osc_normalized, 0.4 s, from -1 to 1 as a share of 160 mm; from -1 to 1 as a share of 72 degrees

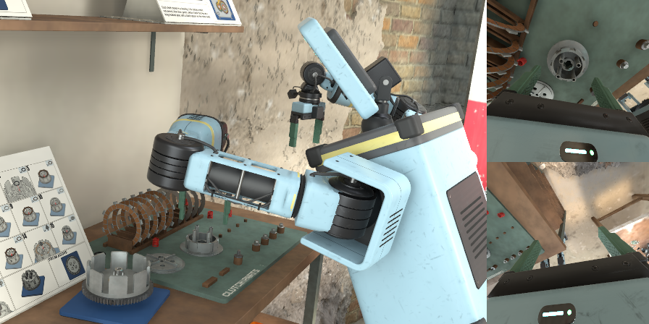R 480 -386 223, 0 0 -100, -16 -99 0, 110. L 485 112 95, 0 0 -100, -88 -47 0, 98. Base. Camera -372 1327 602, 51 -83 -24, -83 -54 9

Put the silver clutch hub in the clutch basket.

[0.000, 0.000, 0.000, 0.000, 0.000, 0.000, -1.00, -0.002, 0.004, -0.157, 0.000, 0.000, -0.007, -0.74, 0.000, 0.000, 0.000]
